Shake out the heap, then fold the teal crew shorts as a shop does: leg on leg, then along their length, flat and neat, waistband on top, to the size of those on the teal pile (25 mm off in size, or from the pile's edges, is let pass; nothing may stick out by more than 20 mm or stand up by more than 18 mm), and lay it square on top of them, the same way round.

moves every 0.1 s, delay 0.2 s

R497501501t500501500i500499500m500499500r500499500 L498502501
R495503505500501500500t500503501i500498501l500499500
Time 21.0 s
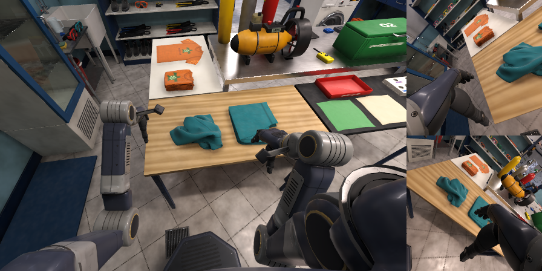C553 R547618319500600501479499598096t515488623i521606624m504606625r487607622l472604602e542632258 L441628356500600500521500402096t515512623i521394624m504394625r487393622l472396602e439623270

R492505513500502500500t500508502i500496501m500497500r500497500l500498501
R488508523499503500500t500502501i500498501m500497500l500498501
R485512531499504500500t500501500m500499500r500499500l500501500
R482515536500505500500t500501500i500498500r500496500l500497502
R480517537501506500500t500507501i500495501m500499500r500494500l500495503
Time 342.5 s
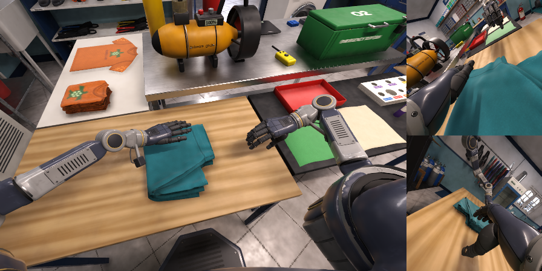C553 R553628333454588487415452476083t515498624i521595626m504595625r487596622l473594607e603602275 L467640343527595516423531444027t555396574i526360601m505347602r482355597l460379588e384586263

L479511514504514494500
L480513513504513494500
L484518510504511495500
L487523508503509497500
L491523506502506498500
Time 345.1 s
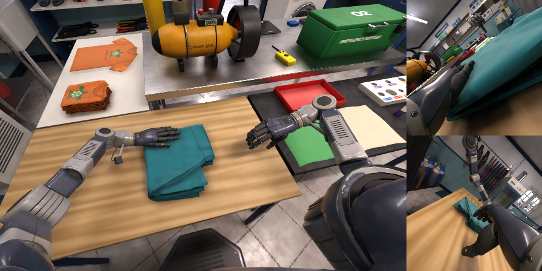C553 R553628333454588487415452476083t515498624i521595626m504595625r487596622l473594607e603602275 L453661353545588512415547476028t555396574i526358600m505347602r482355597l460379588e403603273

Li500497495
Li500499496
Lt501500501i500498495
Lt502500501i501498494
hold
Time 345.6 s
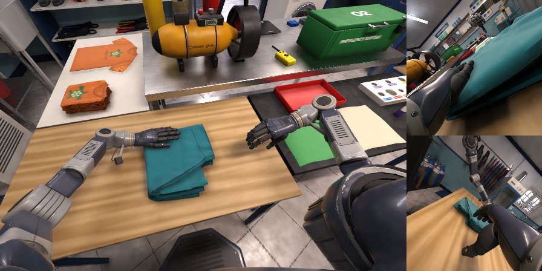C553 R553628333454588487415452476083t515498624i521595626m504595625r487596622l473594607e603602275 L453662353546588512415547476030t555396574i527356597m505347602r482355597l460379588e403603273

Li500499500
Lt496499501i500499500
Lt494498501i499503505
L501503500t496499501i500502504
Lt501501501i500502504
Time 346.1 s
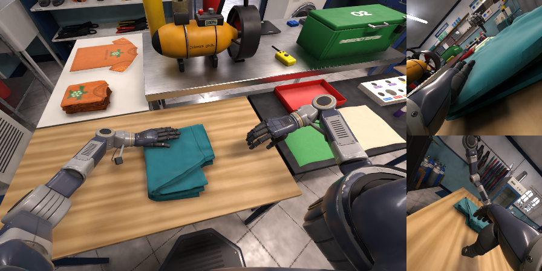C553 R553628333454588487415452476083t515498624i521595626m504595625r487596622l473594607e603602275 L453662353545588512415547476031t556396574i527354592m504346602r482355597l460379588e403603273

L502503500i500501502
Lt503501500
L503504500i500501502
L503504500t502501500
L503504500t502501501i499502502
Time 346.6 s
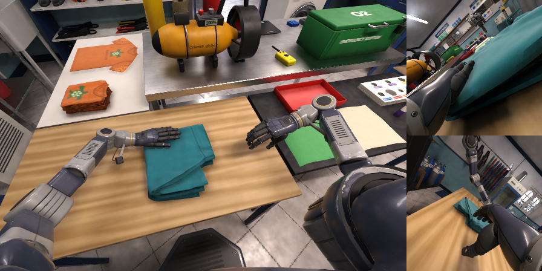C553 R554628333454588487415452476083t515498624i521595626m504595625r487596622l473594607e603602275 L454662354546588512415547476030t555396575i527356596m505346602r482355597l460379588e404603274

L504504500t501501501i499501500m499501501
Li499501500
Lt501501501
Lt499500501i499501501
Lt498500501
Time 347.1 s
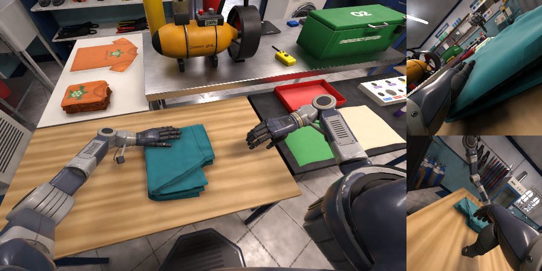C553 R554628333454588487415452476083t515498624i521595626m504595625r487596622l473594607e603602275 L455662354546588512415548476030t558397574i527357596m504347602r482355597l460379587e405603274

hold
Lt498500501
Lt498500501i500501502l500500499
hold
L501506499t499500500m501500500
L501507499l500500499
L502507499l499497496
hold
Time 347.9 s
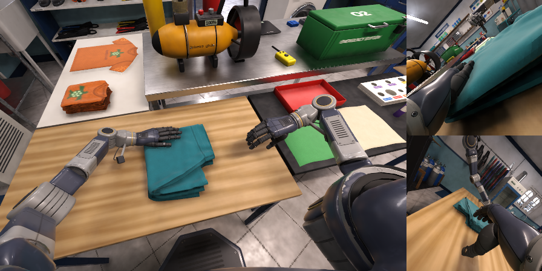C553 R554628333454588487415452476083t515498624i521595626m504595625r487596622l473594607e603602275 L455662355546588512416548476029t555396574i527357597m504347602r482355597l461381589e405603275

L502508498l499496495
Lm499500500
Lt501501501i499501501
Lm499500501
L502508498501500501500
hold
Lt501501502
Lm500501501
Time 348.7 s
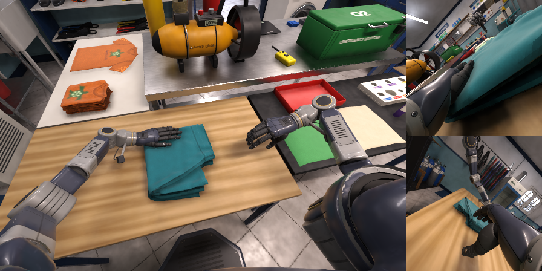C553 R553628334454588487415452476083t515498624i521595626m504595625r487596622l473594607e603602276 L455663355546588512415548476030t555396574i527356597m504346601r482355597l460380588e405603275

hold
Lm501501500
hold
hold
hold
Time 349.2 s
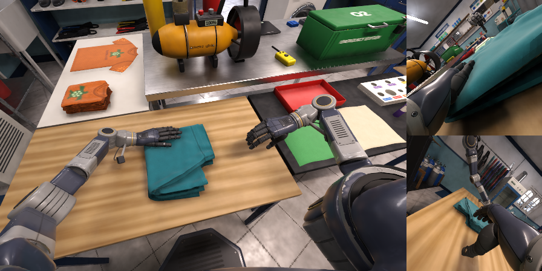C553 R553628334454588487415452476083t515498624i521595626m504595625r487596622l473594607e603602276 L455663355546588512416548476030t556396574i526356597m504346602r482355597l460380588e405603275

L501497499
L501493499t499500501i500501501
L499488498501500501500t499500501
L494482495t500500501
L483480491t499499500i501499499
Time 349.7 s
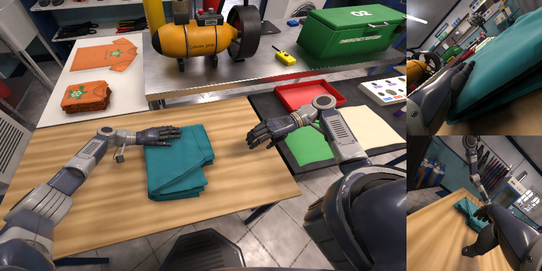C553 R553628333454588486415452477083t515498624i521595626m504595625r487596622l473594607e603602275 L455661354545588512415547476030t556397575i526357598m505347602r482355597l460380588e404603273

L475483487t500500499e483493488
L472490486t500499499
L472497487t500500499
L472500487
L471500486t499499500
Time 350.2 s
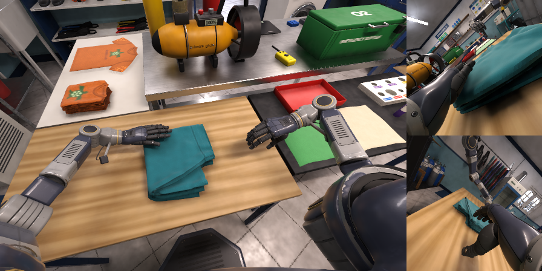C553 R554628333454588487415452476083t515498624i521595626m504595625r487596622l473594607e603602275 L444653349545588513415547476030t557397575i527356597m505347602r482355597l460379588e396601267

L471500485
L471501485e492494493
L471501486t501500500e492493495
L471501487
L472503487t499500500
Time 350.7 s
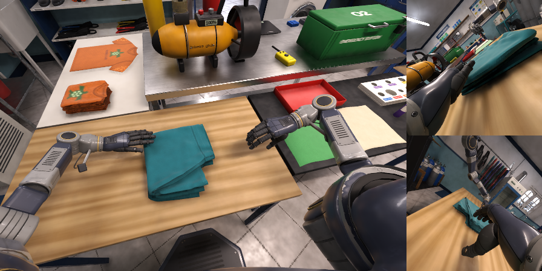C553 R554628333454588487415452476083t515498624i521595626m504595625r487596622l473594607e603602275 L429653343545588513415547476030t556396575i527356597m505347602r482355597l460379588e392600260

L472505487t501500500l500498497
L474507487t499500500
L477507488
L482506491
L487505493
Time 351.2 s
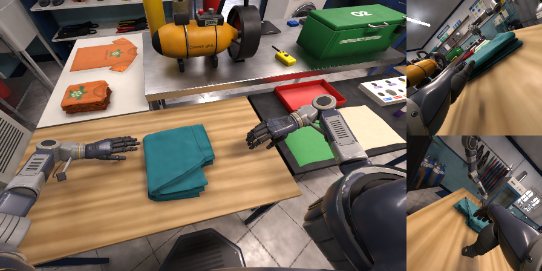C553 R554628333454588487415452476083t515498624i521595626m504595625r487596622l473594607e603602275 L414656336545588513415547476030t557397575i527356597m505347602r482355597l461379588e390599258

L493503496
hold
hold
hold
hold
R501497498t500499500i500501500m500501500r500501500l499503499 L499495498
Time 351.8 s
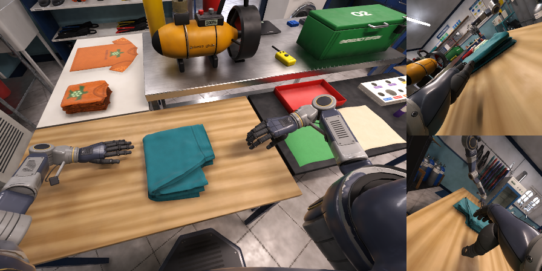C553 R554628333454588487415452476083t515498624i521595626m504595625r487596622l473594607e603602275 L408658333545588513415547476030t556396575i527356597m505347602r482355597l461379588e390598260

R502493498t500497500i500503500m500503500r500503500l499505498 L498489496e493495494
R503490497 L497483494
R504488497t500497500i500503500m500504500r500503500l500504498e507492500 L496479494
R504488497r500502500e509488499 L495478494
R504488497t500498500i500502500m500503500r500502500e508489499 L496479494
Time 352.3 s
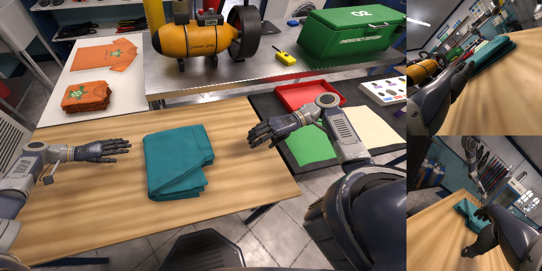C553 R555625333454588487415452476088t515495624i521598626m504598625r487599622l472599605e604602275 L407653332545588513415547476030t556396575i527356597m505347602r482355597l461379588e387597256

R503490497e505493500 L497482495
R502493497 L497487496499500500500
R501496498 L498493497
hold
hold
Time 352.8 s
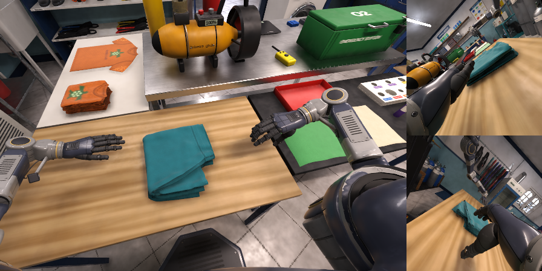C553 R556620332454588487415452476093t514493624i521601626m504601625r487601622l472600605e607597274 L404644330545589512415546476030t556396575i527356597m505347602r482355597l461379588e384594252

hold
hold
hold
R499500499 L501499500
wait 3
R501495498500501500500t501499500i500501500r500501500l500501499 L501495494500499500500
R502491497500502499500m500501500r500502500l500502499 L502489490500498501500
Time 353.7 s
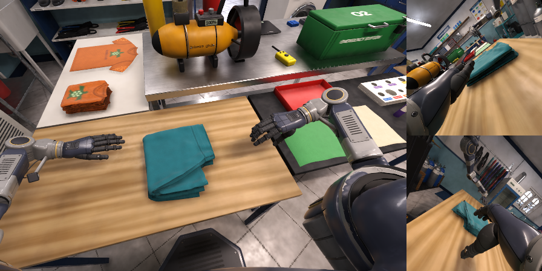C553 R556620332454588487415452476093t514493624i521601626m504601625r487601622l472600605e607597274 L405643330545589512415546476030t556396575i527356597m505347602r482355597l461379588e383594252

R504487496501503499500i500501500 L502483485500496502500
R505485495501504499500t500498500i500501500m500502500r500502500l499504498 L502479481500495502500
R506483495500505499500 L502476479500494501500e494498467
R507481495500505499500t500498499i500502499m500503500r500502500l500502499 L503474479499494501500
R507480496500505499500e507491493 L503473478499494502500
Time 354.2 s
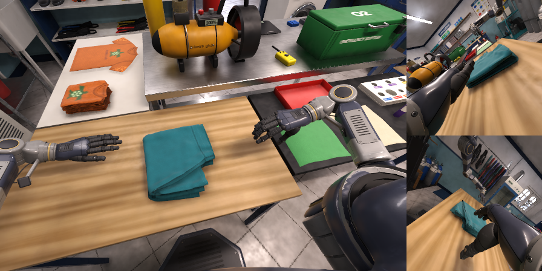C553 R557615331455589489414453480096t515491624i521602625m504602625r487603622l472602604e609597271 L405637324542590515415544471030t556396575i527356597m505347602r482355597l461379588e381595240

R506481496501505499500t500499500i500504499m500502500r500502500l500501499e507491493 L503474478499495502500
R506482495501504499500t500499500e506493493 L502476479499495502500
R505484495500504499500m500501500r500502500 L502478481499495501500
R504487497500503499500 L502482485500496501500
R503491498500502499500 L501487489500497501500
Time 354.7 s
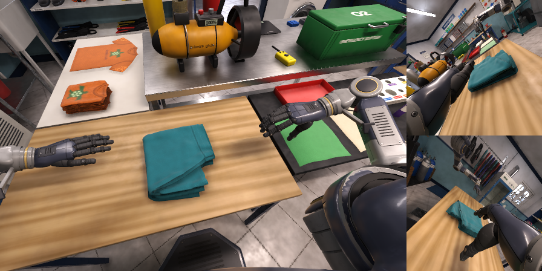C553 R561606329456590494411455487096t515489623i521602626m504605625r487606622l472603603e612593267 L406624314537591517417541462030t556396575i527356597m505347602r482355597l461379587e380592223

R502495498500502500500 L501493494
Ll500500499
hold
hold
Lt503501501i499502502l500500499
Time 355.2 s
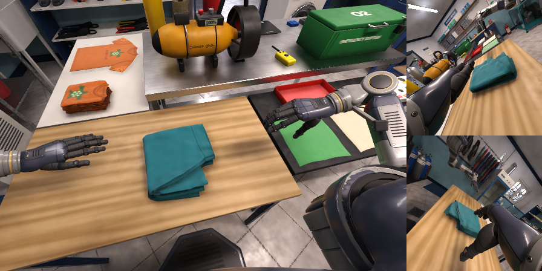C553 R562601328457590496410456492096t515488623i521604625m503606625r487607622l473601604e613592265 L407617308534592519419539457030t556396575i527356597m505347602r482355597l460378587e380591217

L500499499t519519511i498510510m500506506r500502502l500500499
Lt521547529i496520518m499519515r502511511l501501501
Lt500576544i495528522m499530520r503521517l505505505
Lt457591540i496527518m499533517r504527518l508509508
Lt445573523i498518510m500527509r503522512l509511509
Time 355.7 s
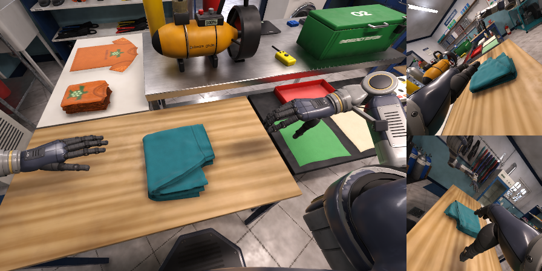C553 R562601328457590496410456492096t515488623i521604625m503606625r487607622l473601604e613592265 L407617308534592519419539457034t566405580i526362603m505350605r482356598l461382591e380591217

Lt456540507i499510505m500518504r502516507
Lt481520497r501511504l503505503
Lt489508498
Lt493505498m500501500l501501501
Lt495502499l501499500
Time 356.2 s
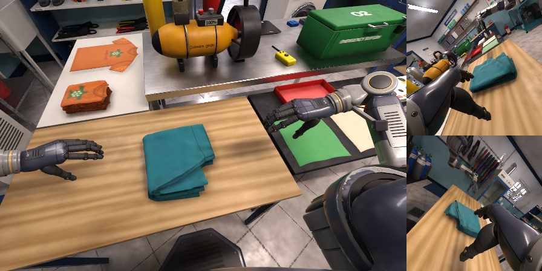C553 R562601328457590496410456492096t515488623i521604625m503606625r487607622l473601604e613592265 L407617308534592519418539457096t522507625i521394624m504393625r487390620l471395602e380591217

hold
hold
hold
hold
hold
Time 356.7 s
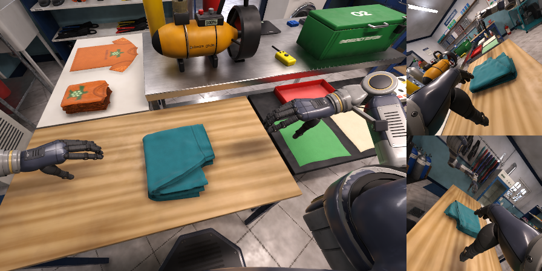C553 R562601328457590496410456492096t515488623i521604625m503606625r487607622l473601604e613592265 L407617308534592519419539457096t515512623i521394624m504394625r487393621l472395602e380591217

hold
hold
hold
hold
hold
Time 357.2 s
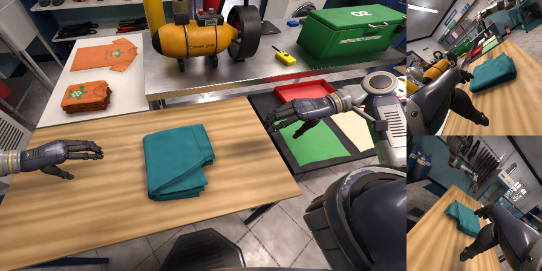C553 R562601328457590496410456492096t515488623i521604625m503606625r487607622l473601604e613592265 L407617308534592519419539457096t515512623i521394624m504394625r487393621l472395602e380591217

hold
hold
hold
hold
hold
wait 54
done
